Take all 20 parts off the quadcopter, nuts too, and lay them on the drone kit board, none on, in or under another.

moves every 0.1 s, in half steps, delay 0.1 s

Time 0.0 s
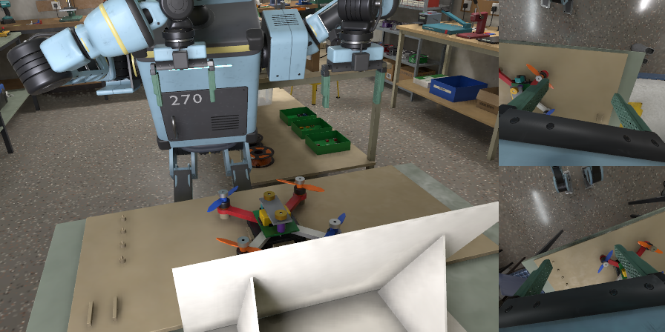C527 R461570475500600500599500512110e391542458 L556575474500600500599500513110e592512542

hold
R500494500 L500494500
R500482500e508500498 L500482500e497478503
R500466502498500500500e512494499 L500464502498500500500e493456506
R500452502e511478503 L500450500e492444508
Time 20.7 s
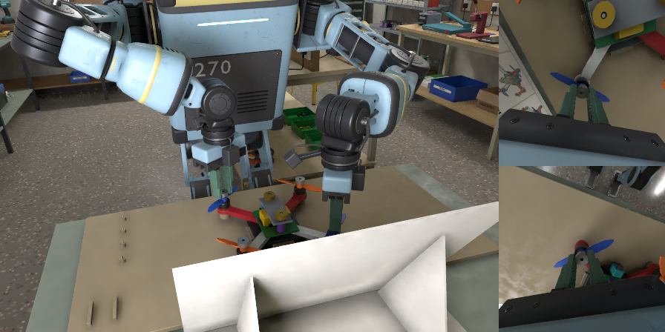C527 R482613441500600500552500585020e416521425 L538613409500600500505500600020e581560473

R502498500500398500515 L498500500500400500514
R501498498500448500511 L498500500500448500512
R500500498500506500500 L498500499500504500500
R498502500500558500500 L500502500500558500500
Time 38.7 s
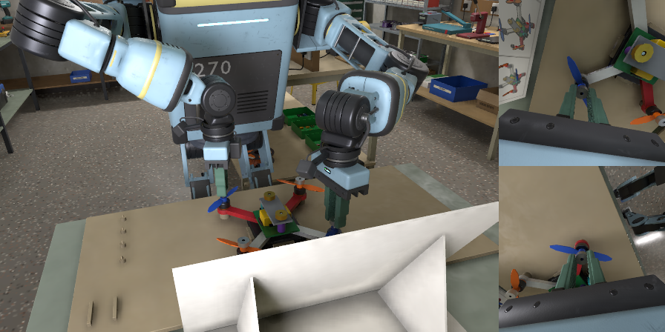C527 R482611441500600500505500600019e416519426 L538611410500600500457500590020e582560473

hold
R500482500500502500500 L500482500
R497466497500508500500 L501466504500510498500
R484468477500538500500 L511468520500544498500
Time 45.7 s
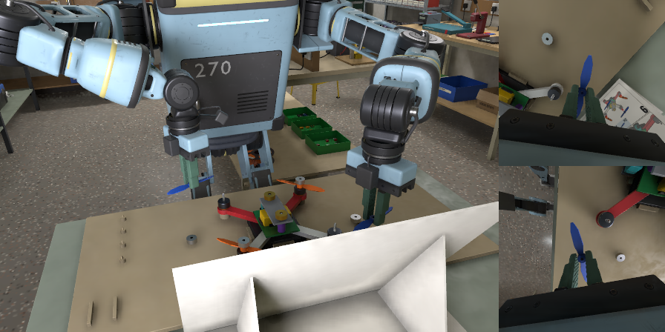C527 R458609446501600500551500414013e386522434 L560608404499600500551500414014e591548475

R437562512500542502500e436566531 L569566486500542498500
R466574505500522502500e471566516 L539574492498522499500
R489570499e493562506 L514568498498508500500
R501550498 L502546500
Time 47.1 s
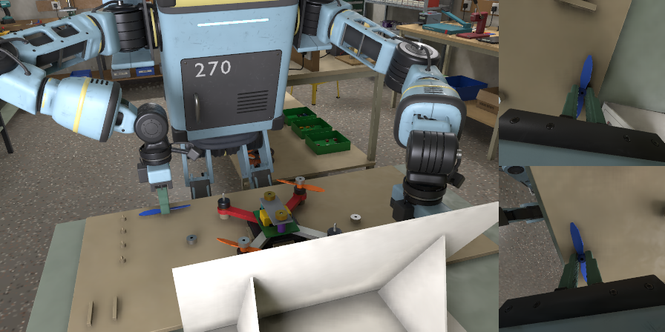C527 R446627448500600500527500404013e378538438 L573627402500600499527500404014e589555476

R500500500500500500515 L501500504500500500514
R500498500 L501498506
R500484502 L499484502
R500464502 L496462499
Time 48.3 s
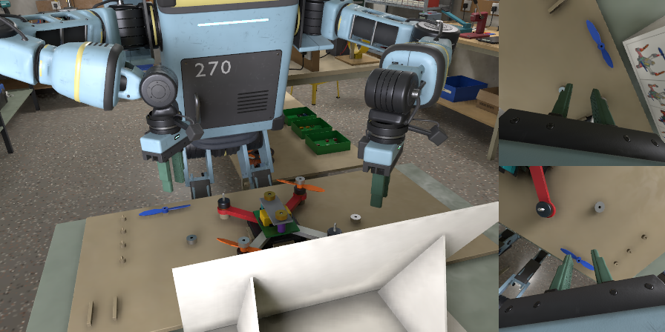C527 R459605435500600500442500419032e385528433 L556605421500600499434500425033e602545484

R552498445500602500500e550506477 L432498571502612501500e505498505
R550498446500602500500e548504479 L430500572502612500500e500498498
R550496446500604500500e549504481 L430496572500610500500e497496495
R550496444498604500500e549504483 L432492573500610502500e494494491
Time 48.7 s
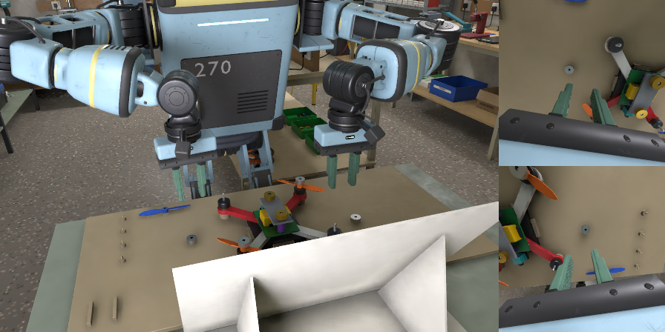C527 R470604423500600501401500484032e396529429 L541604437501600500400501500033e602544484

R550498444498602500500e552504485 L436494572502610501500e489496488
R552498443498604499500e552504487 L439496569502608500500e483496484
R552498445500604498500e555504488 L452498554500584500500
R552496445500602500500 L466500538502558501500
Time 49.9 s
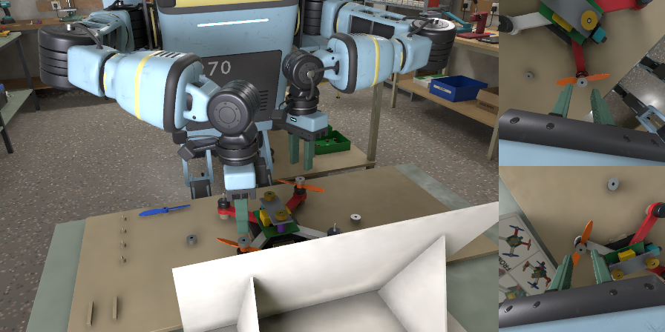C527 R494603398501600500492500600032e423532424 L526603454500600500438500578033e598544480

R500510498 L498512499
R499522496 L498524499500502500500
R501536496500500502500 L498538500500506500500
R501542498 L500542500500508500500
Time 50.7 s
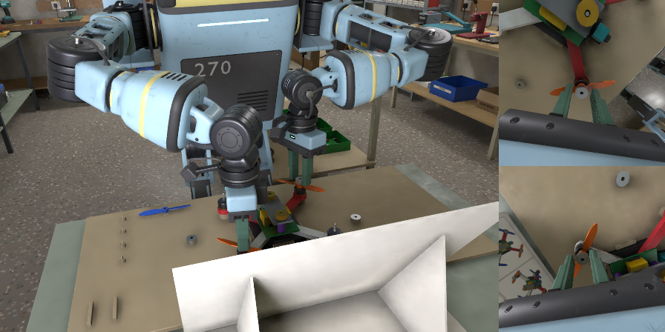C527 R494613398500600500488500599021e425537425 L525613453500600501438500579020e597549480

R501502498500438500500 L500500498498438500500
R501502498500406498500e502496500 L500500498500406500500
R500502498500392498500 L500500498500392500500
R500502500500388500500 L500500498500388500500
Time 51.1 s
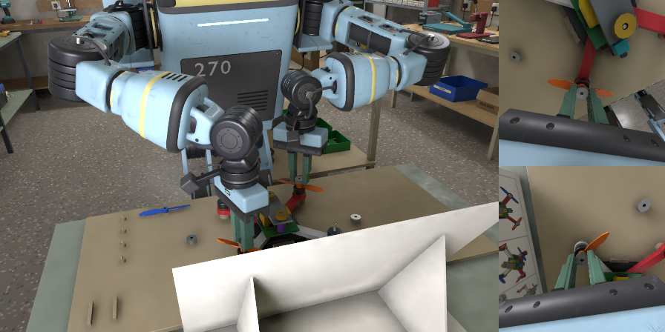C527 R494613397500600500432500574020e425537425 L525613454500600500404500528020e597553481

R500502500500390500500 L500498498500390500500e497516505
R500502500500390500500 L500498498500390500500
R500502500500390500500 L500500498500390500500
R500502500500390500500 L500500498500390500500
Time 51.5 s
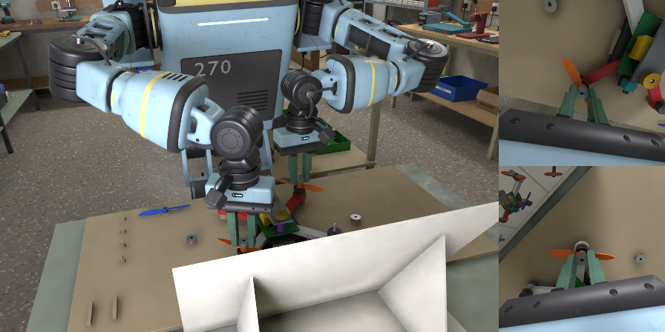C527 R494613397500600500400500499020e425537425 L525613454500600500415500448020e596557483

R500502500500390500500 L498500499500390500500
R500502500500388500500 L498500499500388500500
R498502500500390500500 L498500499500390500500e495520505
R498502500500390500500 L498500499500390500500
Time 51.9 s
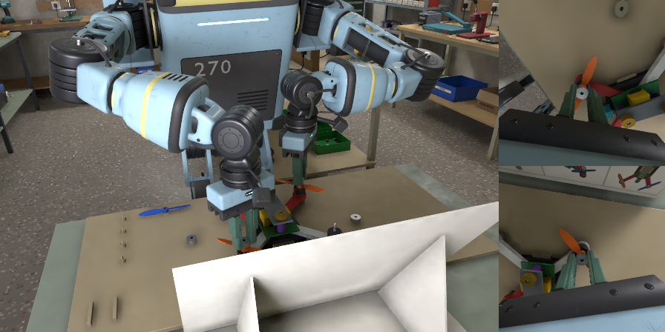C527 R494613397500600500434500425020e425538425 L525613454500600500482500402020e595562484

R498502499500388500500 L498500499500390500500
R498502499500388500500e502496500 L498502499500390500500
R498502499500390502500 L498502499500390500500
R498502499500390502500 L498502499500390500500
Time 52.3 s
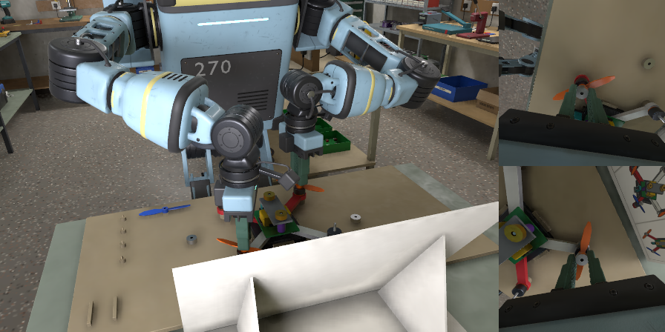C527 R495613397500600500512500401020e425537425 L525613453500600500561500421020e594568486

R498502499500390500500 L498500499500390500500
R497502497500390500500 L498500499500388500500e492526508
R497502497500390500500 L500500500500390500500
R497502497500390500500 L500500500500390500500
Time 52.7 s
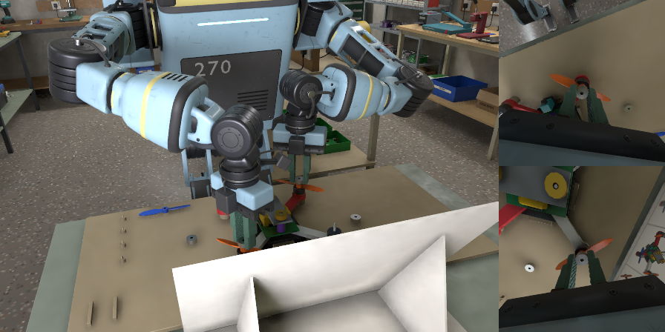C527 R494613398500600500582500442020e425538425 L525613453500600500600500492020e592574489

R499502496500390502500 L500500500500390500500
R499502496500390500500 L500502500500390500500
R499502496500390500500e502494500 L500502500500390500500
R499502496498390500500 L500500500500390500500
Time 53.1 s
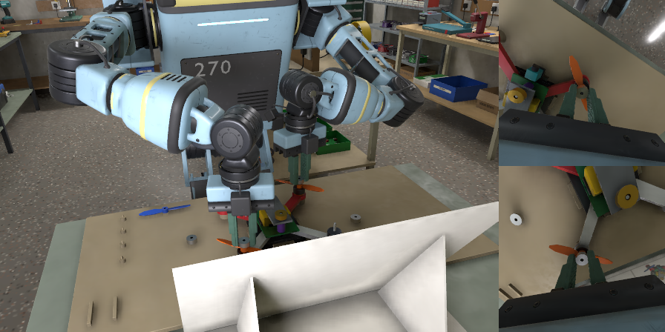C527 R494613398500600500598500522020e425538425 L525613453500600500573500569020e587582492

R499502496498388500500 L500500500500388500500e477532514
R499502496500398500514 L498500500500398500514e485520508
R499502496500448500511 L498500500500448500512e503494497
R501502496498506500500 L500500500500506500500e521468486
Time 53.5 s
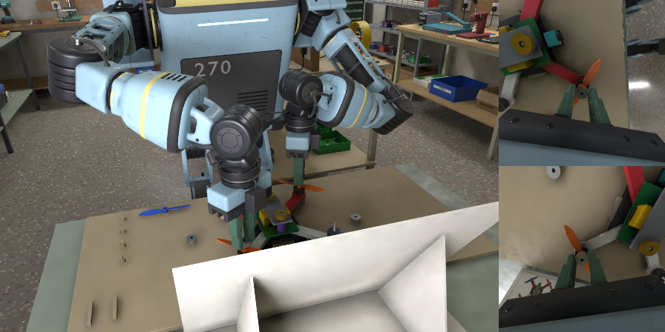C527 R494613397500600500564500577031e425538425 L525613454500600500515500599032e585585493

R501498498498558500500 L500500498500560500500e544430470
R500500500500594500500 L500502500500594500500e550404460
R500500498500608500500 L502500501500608500500e536420470
R500500498500610500500 L500500502502612501500
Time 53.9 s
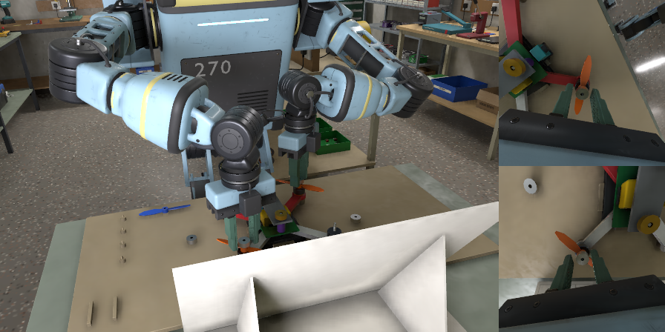C527 R494613397500600500596500527031e425538425 L525613453501600499569500572032e593569487

R500500502500610500500 L500500500502610501500
R500500502500610500500 L501498498500610500500e510470489
R500500500500612500500 L502498500500610500500
R500500500498610500500 L500500500500610500500
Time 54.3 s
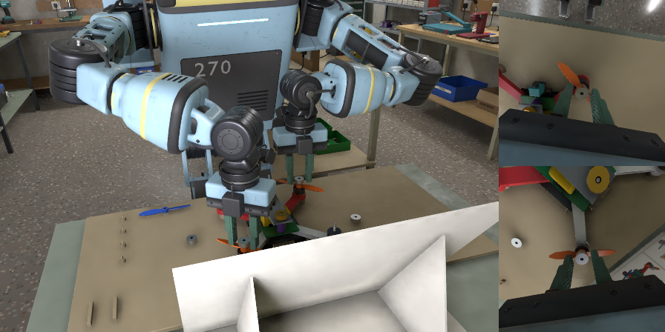C527 R494613397499600500584501446031e425538425 L525613453500600500600500497032e595563484

R500500500498610500500 L498500500500610500500
R500500502500610498500e500494500 L500500500500610500500e504472491
R500500500500612498500 L500500500500610500500
R500498500500610500500 L500500500500610500500
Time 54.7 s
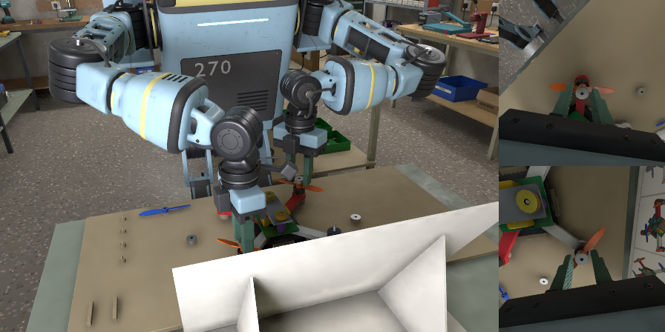C527 R494613397500600500517500401031e425537425 L525613453500600499565499424032e596557483

R500502500500610500500 L500500500502610500500
R500500500500610500500 L500500500500610500500
R500500500500610500500 L500500500500610500500e502474493
R500500500500610500500 L502500500500610500500
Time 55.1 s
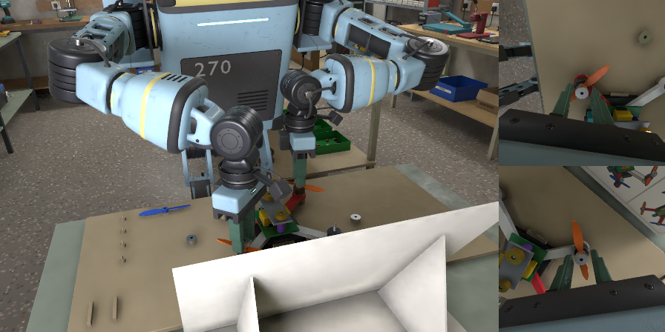C527 R494613397500600500438500422031e425538425 L525613454500600500487500401032e597553481

R500500500500610500500 L500498500500610500500
R500502500500610500500e502496500 L500500500500610500500
R500500500500612500500 L500498500500612500500
R500500500500610500500 L500500500500610500500
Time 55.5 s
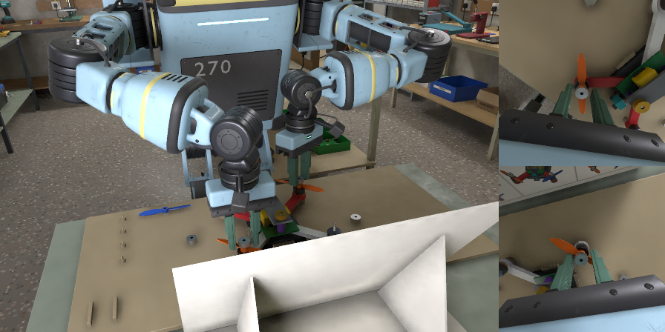C527 R494613397500600500400500494031e425537425 L525613453500600500417500444032e597548480

R500502500500610500500 L500500500500610500500
R500500498500610500500 L500500498500610500500e498476492
R500500500500610500500 L500500498500610500500
R500500500500610500500 L500500500500610500500
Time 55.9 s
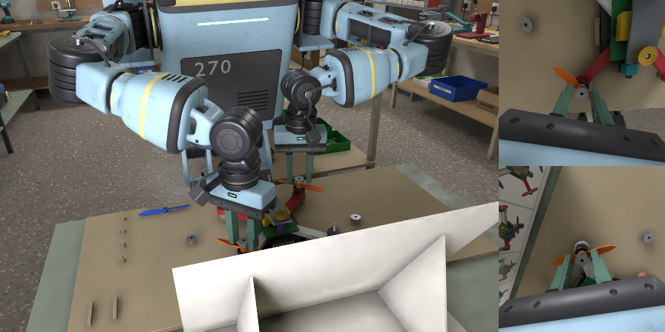C527 R494613397500600500429500570031e425538425 L525613453500600500403500523032e596544479

R500500502500610500500e502492500 L500500500500610500500
R500498500500602500500 L500500500500602500500
R500498500500564502500 L500500500500564500500
hold
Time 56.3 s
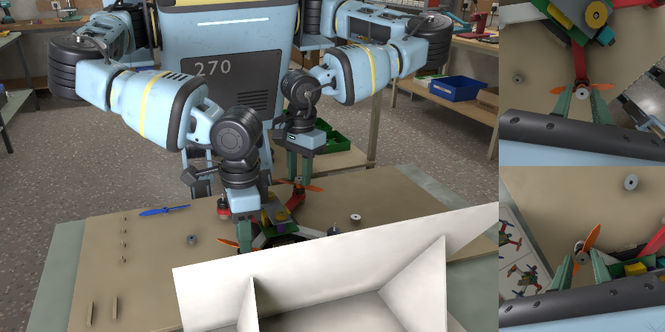C527 R494613397500600500489500599031e425537425 L525613453500600500440500580032e596542478

R500500500500504500500 L500500500500504500500
hold
hold
R500500500500488500479 L500498500500488500479
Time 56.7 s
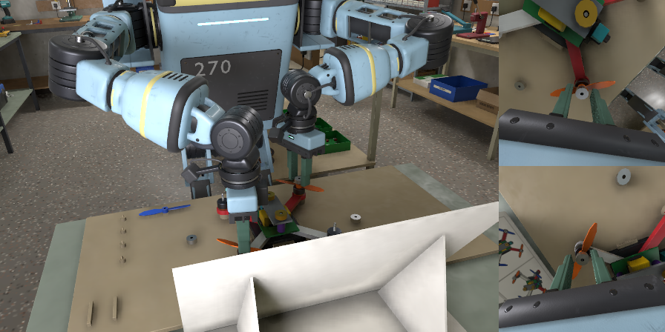C527 R494613397500600500491500600031e425537425 L525613453500600500442500581032e596541478

R498502500500470500500 L500500500500470500500
R498502500500436500500 L500502500500436500500
R500500500500406500500 L502502500500406500500e503510503
R500500500500392500500 L502502500500392500500
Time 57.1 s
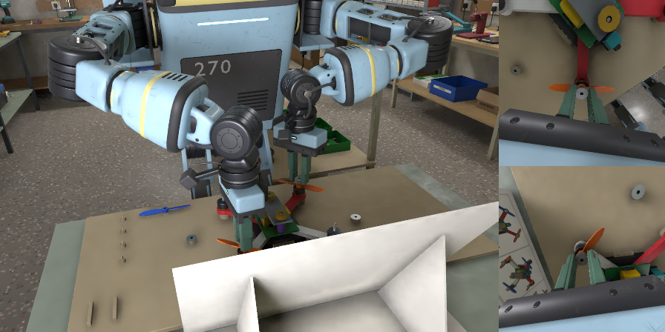C527 R494613397500600500449500586020e425537425 L525613453500600500412500548020e596543478

R498500500500390500500 L502502500500390500500
R500500500500390500500 L501502498500388500500
R500500500500390502500 L500502498500390500500
R500500500500388500500 L500500500500390500500e501514504
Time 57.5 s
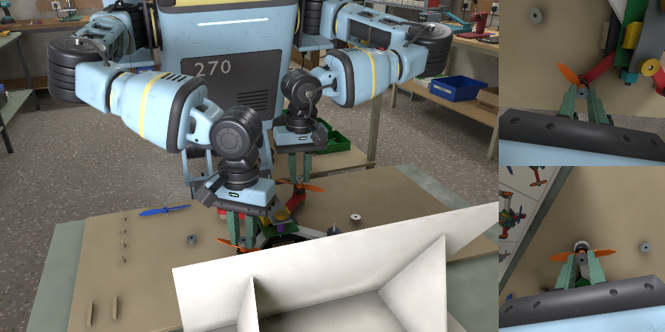C527 R494613397500600500402500520020e425538425 L525613453500600500406500467020e597548480

R500500500500390500500 L500500500500390500500
R500500500500390500500 L500500500500388500500
R500500500500390500500e502494500 L500500500500390500500
R500500500500390500500 L498502500500390500500
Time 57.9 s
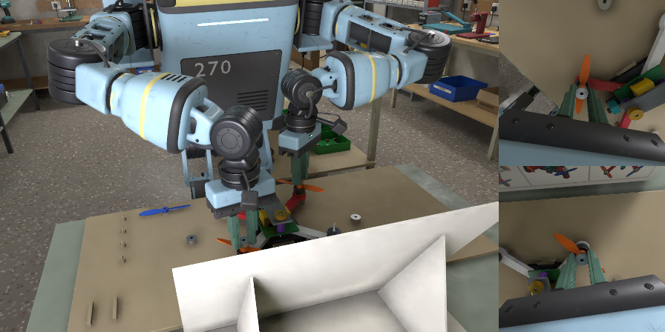C527 R494613397500600500420500440020e425538425 L525613453500600500462500408020e597551481

R498500500500390500500 L498502500500390500500
R498500500500390500500 L498502500500390500500e499518504
R498500500500390500500 L498502500500390500500
R498500499500390502500 L500502500500390500500
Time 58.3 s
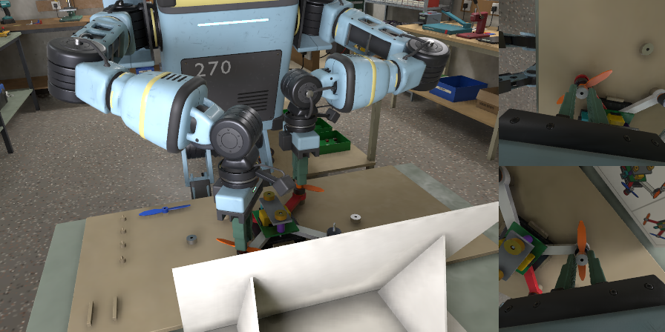C527 R494613397500600500491500400020e425538425 L525613453500600500543500410020e597556482

R500500498500388500500 L500502498500390500500
R500500498500390500500 L500502500500390500500e496520507
R500500498498390500500 L498502500500390500500
R499500496500390500500 L498502500500388500500
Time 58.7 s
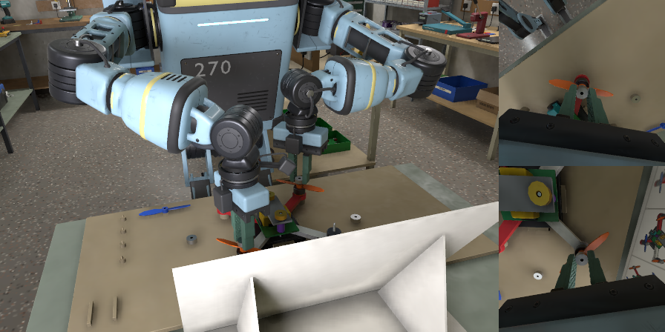C527 R494613398500600500568500427020e425538425 L525613453500600500596500472020e596561484

R499500496500390500500 L500502500500390500500
R499500496498390500500e500494500 L500502500500390500500e494524508
R498500499500390500500 L500502500500390500500
R500500498500390500500 L500502500500390500500
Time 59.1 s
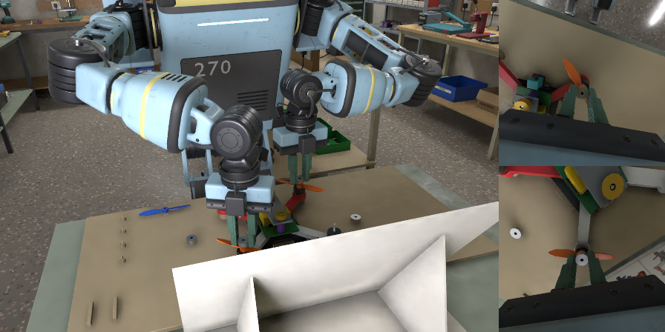C527 R494613398500600500600500501020e425538425 L525613453500600500585500552020e594567486

R500500498500390500500 L498502500500390500500
R500500498500390500500 L498502500500390500500e490524509
R501498498500398500515 L498502500500398500515
R501498498500446500510 L500502500500448500512
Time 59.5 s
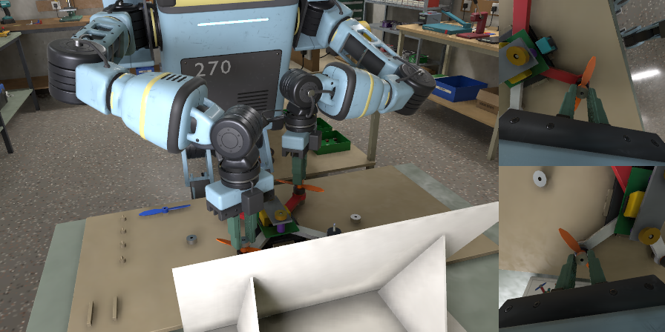C527 R494613397500600500568500573029e425538425 L525613453500600500520500598022e592572488

R500500500500506500500 L500502500500506500500
R500502500500558500500 L500498498500558500500
R500502502500594500500 L500498500500594500500
R500500502500608500500e500494500 L500500500500608500500e514468488
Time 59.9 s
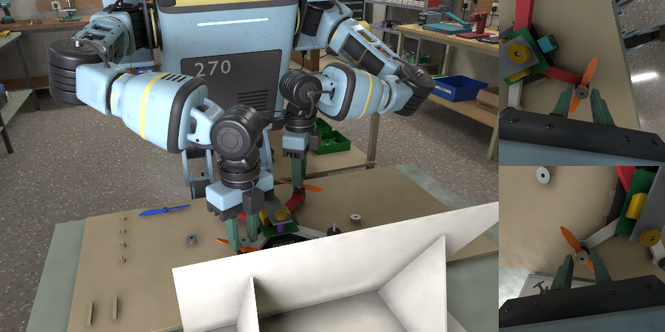C527 R494613397500600500589500546030e425539425 L525613453501600500552500585032e593570487

R498502500500610500500 L500500500500610500500
R500500498500612500500 L500500500500612500500
R500500498500610500500 L500500500502610500500
R500500500498610500500 L502500500502610500500
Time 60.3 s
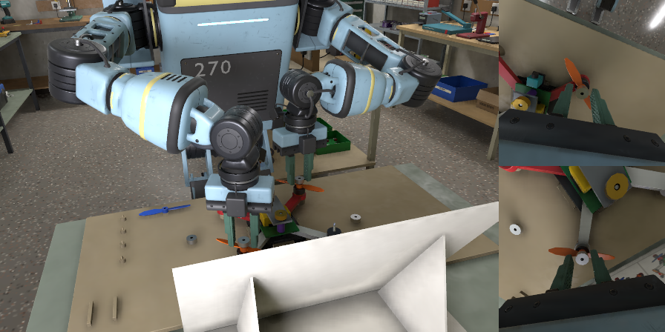C527 R494613397500600500594500465030e425538425 L525613453501600500598499518032e595564485

R500500500498610500500 L502500500500610502500e508472492
R500500500500610500500e500494500 L500500500500610500500
R500500500500610498500 L500500500500610500500
R500498500500610498500 L500500500500610500500
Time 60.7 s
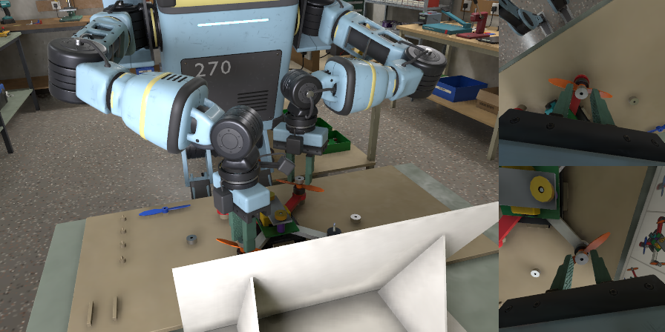C527 R494613397500600500537500407030e425537425 L525613453500600500579500439032e596558483

R498502500500610500500 L500502502500610500500
R500500500500612500500 L498500500500610500500
R502500500500612500500 L500498500500610500500e499472490
R502500500500610500500 L498498500500610500500
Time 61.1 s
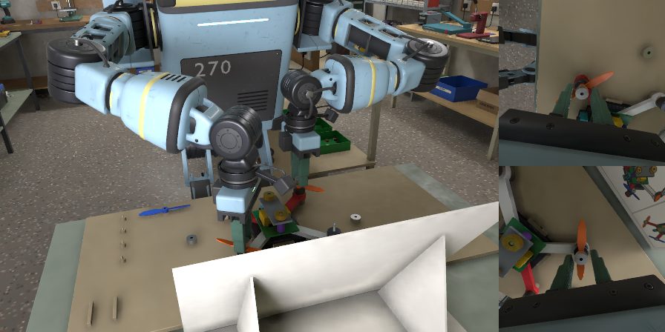C527 R494613397500600500455500411030e425538425 L525613454500600500508500400032e597554481

R500500502500610500500e504494499 L498500500500612500500
R500500502500610500500 L500500498500612500500
R502498500500610500500 L500500498500610500500
R500502500500610500500 L500500500500610500500
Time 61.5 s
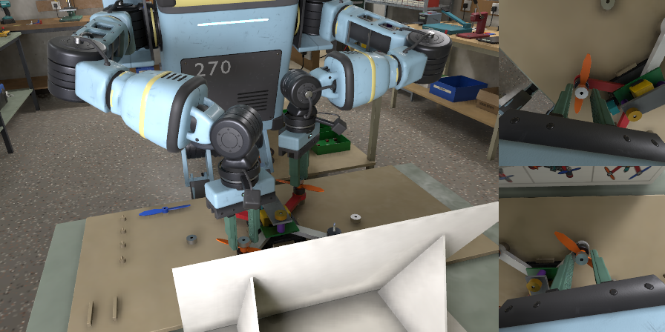C527 R494613397500600500404500473030e425537425 L525613453500600500431500428032e597549480

R500500498500610500500 L502500500500610500500
R500500500500610500500 L502498500500610500500e500476494
R498500500500610500500 L500498500500610500500
R498500500500610500500e502492500 L498500500500610500500
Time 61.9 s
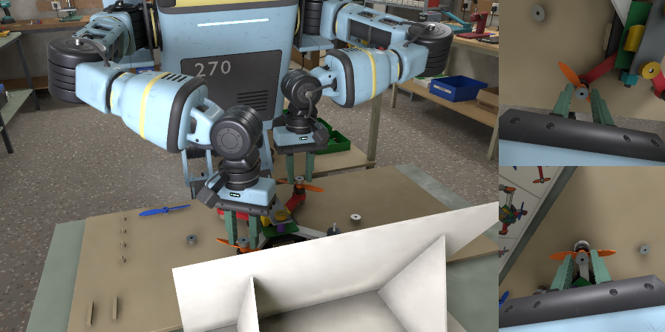C527 R494613397500600500415500553030e425538425 L525613453500600500400500503032e597545479

R500500500500610500500 L500502500500610500500
R502500501500610500500 L500500500500610500500
R500502502500604500500 L500500500500602500500
R500498500500564500500 L500498500500564500500
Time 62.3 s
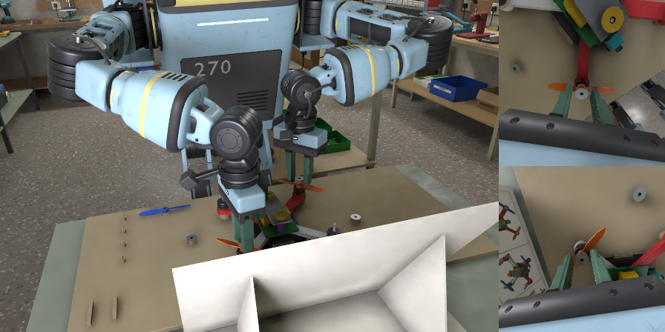C527 R494613397500600500481500598030e425537425 L525613453500600500434500575032e596542478

R500498498500522500500 L500500500500522500500
R500500500
hold
R500500500500498500479 L500500500500498500479
R498500500500488500500 L500500500500488500500
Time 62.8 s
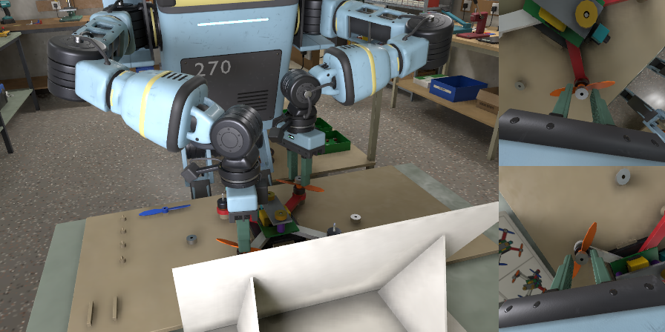C527 R494613397500600500491500600030e425537425 L525613453500600500441500581032e596542478

R498500499500472502500 L500500500500472500500e500498500
R498500499502438501500 L502502500500438500500
R500500498500406500500 L502502500500406500500
R500500498500392500500 L500502500500392500500
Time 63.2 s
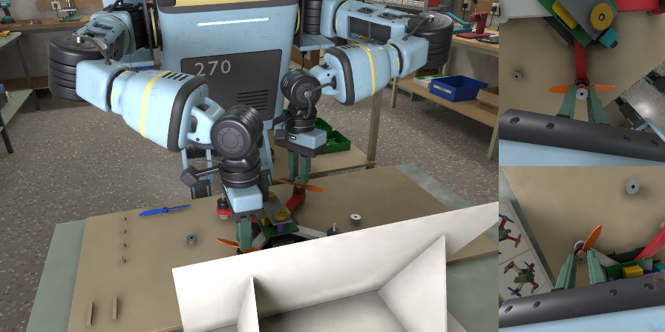C527 R494613397500600500458500591020e425537425 L525613453500600500417500556020e596543478

R500500498500390500500 L500502500500390500500e501516504
R500500498500390500500 L500502500500390500500
R498500499500390500500 L500502500500388500500
R498500499500390500500 L498502500500390500500
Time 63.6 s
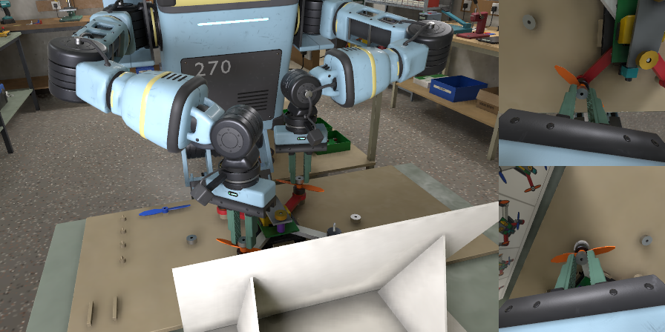C527 R494613397500600500404500529020e425538425 L525613453500600500403500477020e597547479

R498500499500390500500e500496500 L498502500500390500500e501518504
R498500499500390500500 L498502500500390500500
R498500499500388500500 L498502500500388500500
R498500499500390500500 L498502500500390500500
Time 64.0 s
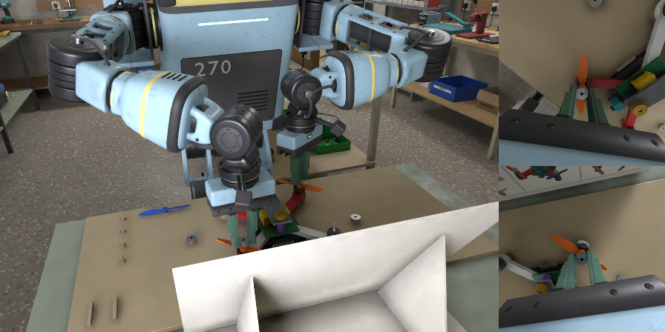C527 R494613397500600500414500449020e425538425 L525613453500600500453500412020e597551481

R498500499500390500500 L500502500500390500500e501518506
R498500499500390500500 L500502500500390500500
R498500499500390500500 L500502500500390500500
R498500499500390500500 L500502500500390500500
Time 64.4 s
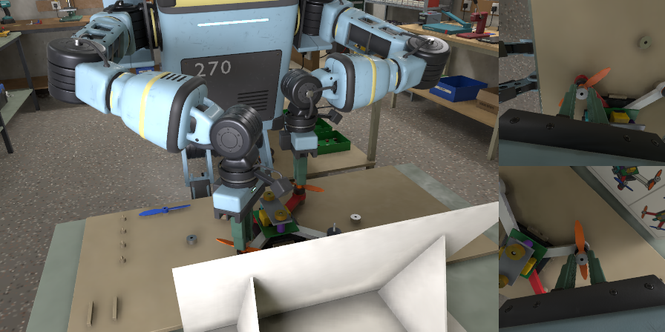C527 R494613397500600500481500402020e425538425 L525613454500600500534500406020e597556482

R498500499500390500500e502494500 L500504500500390500500
R498500499500390500500 L500504500500390500500
R500500500500390500500 L500502500500390500500e498520507
R498500500500390500500 L500502500500388500500
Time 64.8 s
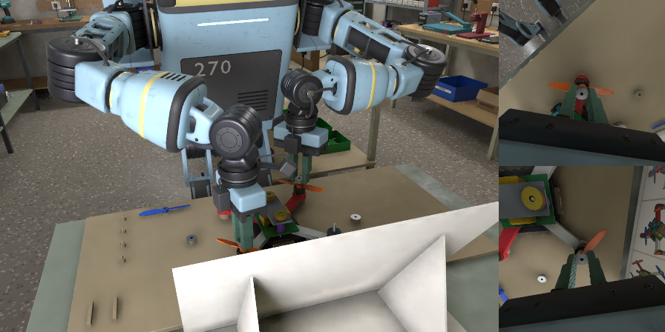C527 R494613397500600500560500420020e425538425 L525613454500600500592500462020e596561484

R498502500500388500500 L500502500500388500500
R498502500500388502500 L500502500500390500500
R498502500500390502500 L500502498500390500500e492524508
R498502500500390500500 L500502498500390500500
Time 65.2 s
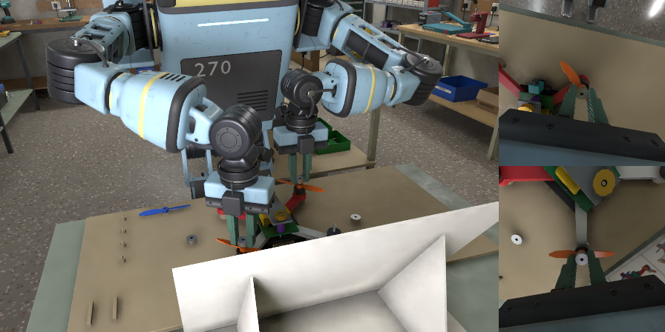C527 R494613397500600500600500491020e424538425 L525613453500600500590500543020e595566486

R498502500500390500500 L502502500500390500500
R500502500500390500500 L502502500500390500500
R500502498500398500515 L500502500500398500514e490524509
R500500498500448500510 L500502500500448500512
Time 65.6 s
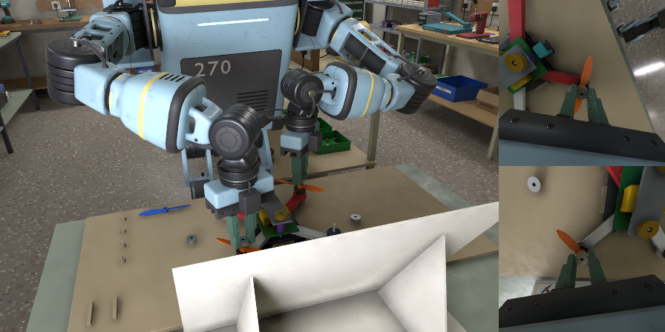C527 R494613397500600500574500567020e424539425 L525613453500600500529500596021e593572488

R500500498500506500500 L500500500500506500500
R502500500500558500500e504492499 L500498500500558500500
R502500500500594500500 L500498500500594500500
R502498501500608500500 L500500500500608500500
